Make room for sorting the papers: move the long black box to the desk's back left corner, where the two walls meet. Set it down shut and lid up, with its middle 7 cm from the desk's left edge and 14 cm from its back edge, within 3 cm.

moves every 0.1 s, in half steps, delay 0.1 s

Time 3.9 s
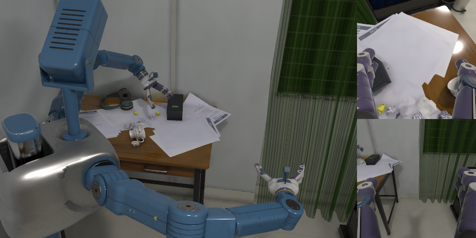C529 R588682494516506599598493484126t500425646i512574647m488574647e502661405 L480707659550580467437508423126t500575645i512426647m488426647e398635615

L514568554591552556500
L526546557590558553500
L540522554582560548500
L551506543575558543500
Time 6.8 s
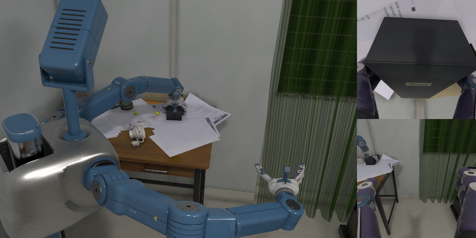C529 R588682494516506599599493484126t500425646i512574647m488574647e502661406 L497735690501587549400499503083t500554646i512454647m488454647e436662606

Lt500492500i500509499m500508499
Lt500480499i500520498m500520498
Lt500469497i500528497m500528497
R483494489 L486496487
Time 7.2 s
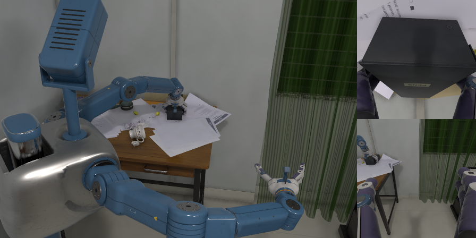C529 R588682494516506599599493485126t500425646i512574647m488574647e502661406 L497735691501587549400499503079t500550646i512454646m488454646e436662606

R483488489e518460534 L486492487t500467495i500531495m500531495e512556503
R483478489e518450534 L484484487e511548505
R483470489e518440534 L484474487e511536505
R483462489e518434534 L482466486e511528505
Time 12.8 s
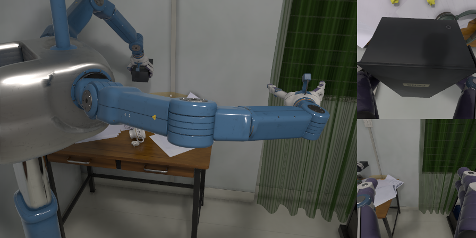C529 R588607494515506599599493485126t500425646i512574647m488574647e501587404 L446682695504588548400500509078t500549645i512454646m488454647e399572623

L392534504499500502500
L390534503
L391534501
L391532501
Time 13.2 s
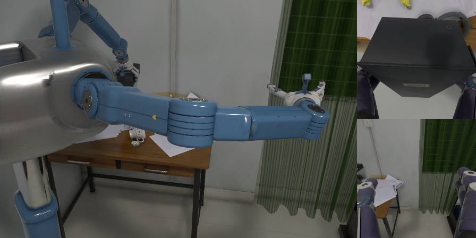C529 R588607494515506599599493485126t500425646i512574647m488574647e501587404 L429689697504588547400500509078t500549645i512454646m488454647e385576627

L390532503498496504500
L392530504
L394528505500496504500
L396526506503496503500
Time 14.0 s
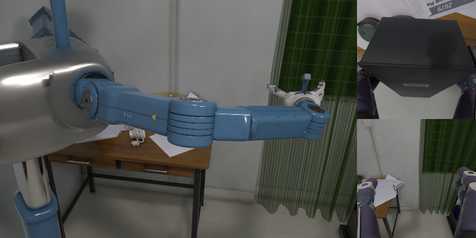C529 R588607494515506599599493485126t500425646i512574647m488574647e501587404 L388705703500588548400497506078t500549645i512454646m488454647e349597626

L400524516507496505500
L401526512507498503500
L399530507506502501500
L399538498506504501500
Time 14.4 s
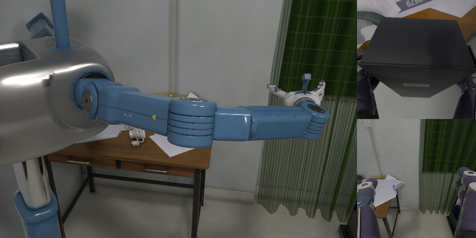C529 R589607494515506599599493485126t500425646i512574647m488574647e501587404 L372712708498586551400495505078t500549645i512454646m488454647e347601625

L403544489504506500500
L415550481501508498500
L430550481499508497500
L449548483499508497500
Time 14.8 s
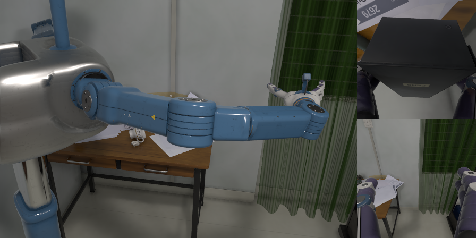C529 R588607494515506599599493485126t500425646i512574647m488574647e501587404 L354723708503585552401497510078t500549645i512454646m488454647e350606627

L465544485496508498500
L478540486496506498500
L487534486496504500500
L491526485
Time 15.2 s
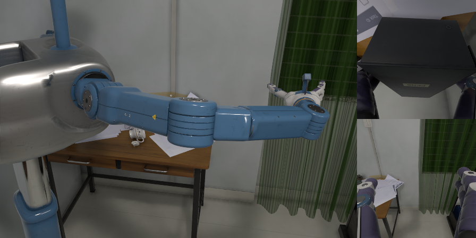C529 R589607494515506599599493485126t500425646i512574647m488574647e501587404 L348732707507586550401499515078t500549645i512454646m488454647e360618629

L495516487497500501500
hold
hold
hold
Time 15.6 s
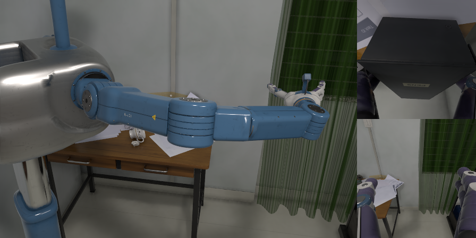C529 R589607494515506599599493485126t500425646i512574647m488574647e501587404 L347735706507587548401499516078t500549645i512454646m488454646e363623628

hold
Lt500482499i500518498m500517498
Lt500498500i500502500m500502500
Lt500502500i500498500m500498500
Lt500503500i500496500m500497500
Lt500508500i500491500m500491500
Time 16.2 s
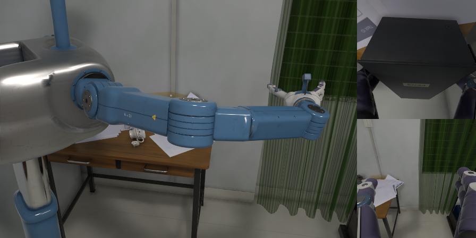C529 R589607494515506599599493485126t500425646i512574647m488574647e501587404 L347735706507587548401499516084t500552645i512451646m488452646e363623628

Lt500518500i500482500m500482500
Lt500514500i500485500
Lm500491500
Li500498500
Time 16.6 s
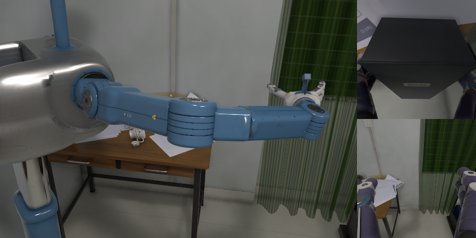C529 R588607494515506599599493485126t500425646i512574647m488574647e501587404 L347735706507587548401499516113t500567645i512436647m488437647e363623628

Lt500499501
hold
Lt500499500
L500492496
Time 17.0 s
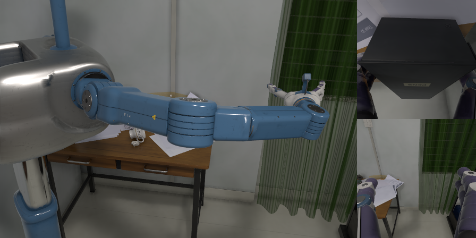C529 R588607494515506599599493485126t500425646i512574647m488574647e501587404 L347735706507587548401499516116t500567646i512434647m488434647e363623628

L500480500503500499500
L501464507504500500500
L503450514504500500500
L503436523507502499500
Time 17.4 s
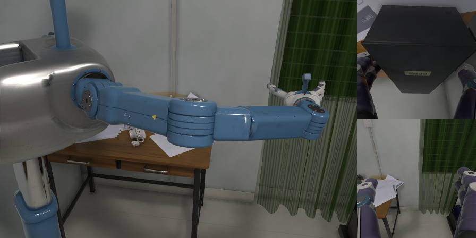C529 R589607494515506599599493485126t500425646i512574647m488574647e501587404 L348730709507586550401499516116t500567645i512434647m488434647e361618629

L502424531512502497500
L501424533515502495500
L501430529515500495500
L499440523514500497500
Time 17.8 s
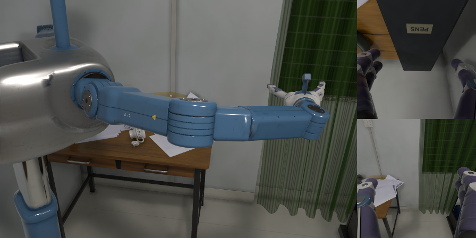C529 R588607494515506599599493485126t500425646i512574647m488574647e501587404 L349718716509582556401500517116t500567645i512434647m488434647e354611628

L498450519512500497500
L497464512510500498500
L497476503
hold
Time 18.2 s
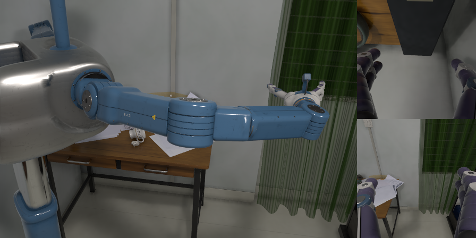C529 R588607494515506599599493485126t500425646i512574647m488574647e501587404 L349710721511578562401500517116t500567645i512434647m488434647e348608626

hold
hold
hold
L497488492
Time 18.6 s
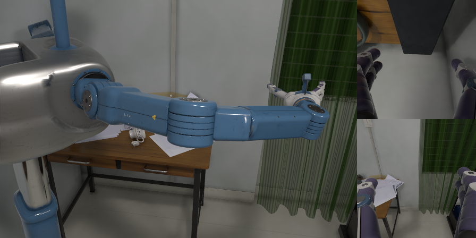C529 R588607494515506599599493485126t500425646i512574647m488574647e501587404 L349710721511577562401500517116t500567645i512434647m488434647e347607625

L498488490
hold
hold
hold
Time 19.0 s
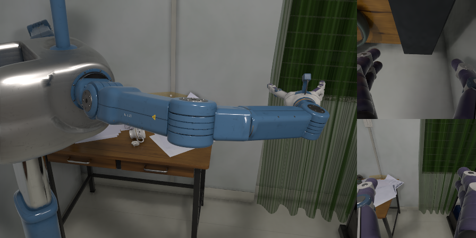C529 R588607494515506599599493485126t500425646i512574647m488574647e501587404 L349710721511577562401501517116t500567645i512434647m488434647e346607625

hold
hold
hold
hold
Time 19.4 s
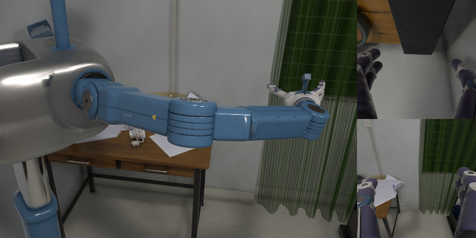C529 R589607494515506599599493485126t500425646i512574647m488574647e501587404 L349710721511577562401501517116t500567645i512434647m488434647e346607625

hold
hold
hold
hold
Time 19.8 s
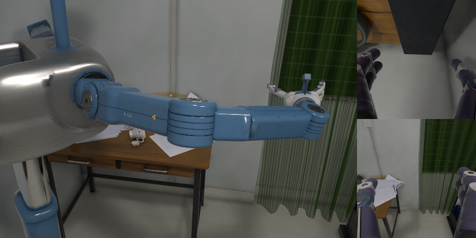C529 R588607494515506599599493485126t500425646i512574647m488574647e501587404 L349710721511577562401501517116t500567645i512434647m488434647e346607625

hold
hold
hold
hold
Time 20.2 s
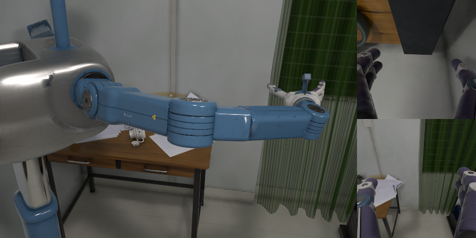C529 R588607494515506599599493485126t500425646i512574647m488574647e501587404 L349710721511577562401500517116t500567645i512434647m488434647e346607625

done
